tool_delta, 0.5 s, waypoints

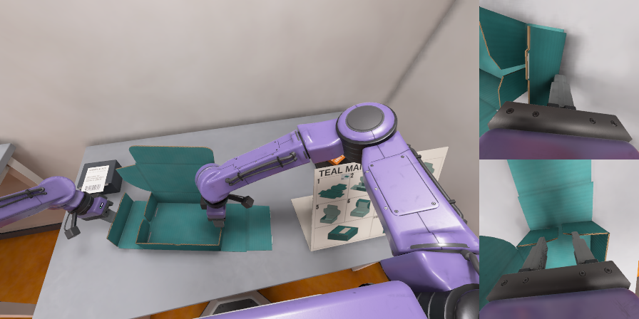R -63 650 267, 0 100 0, -1 0 -100, 49. L -415 705 272, 39 92 -1, -92 39 3, 0. Base. Head -9 53. Camera 740, 0 80 60, 100 0 0

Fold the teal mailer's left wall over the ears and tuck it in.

R501499507500500501501 L499444473540500500500 B500500501
